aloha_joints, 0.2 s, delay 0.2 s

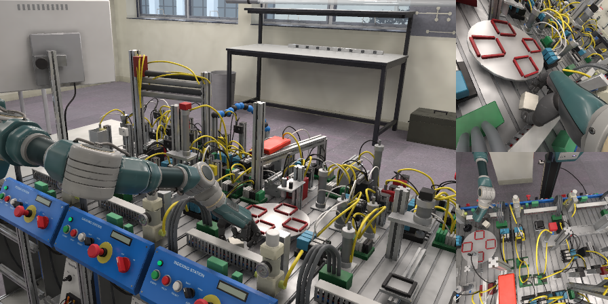R joints 75 96 -96 99 -130 51 -100, 426 -583 846, 6 4 -100, 57 -82 0, 52, tips 15 13 124, 24 80 125, 7 81 125, -10 40 66, -21 39 59. Torso joints 655. Camera -417 -1168 1469, 76 56 -34, 59 -80 1
[1.308, 1.681, -1.679, 1.730, -2.276, 0.892, -1.748, 0.55, 0.015, 0.013, 0.124, 0.024, 0.080, 0.125, 0.007, 0.081, 0.125, -0.010, 0.040, 0.066, -0.021, 0.039, 0.059, 0.655]

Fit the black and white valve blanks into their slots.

[1.308, 1.681, -1.679, 1.730, -2.277, 0.891, -1.747, 0.31, 0.015, 0.026, 0.124, 0.024, 0.068, 0.125, 0.007, 0.068, 0.125, -0.010, 0.040, 0.066, -0.021, 0.039, 0.059, 0.655]
